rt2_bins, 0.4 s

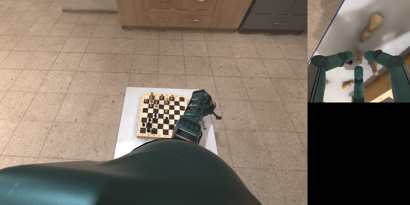R 575 -128 431, 0 0 -100, -43 90 0, 27, tips 0 -22 152, 19 11 152, -19 11 152. Camera 94 23 1264, 48 17 -86, 34 -94 0

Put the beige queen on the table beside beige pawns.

0 129 152 179 128 127 120 209 128 129 128 128 128 128 129 128 128
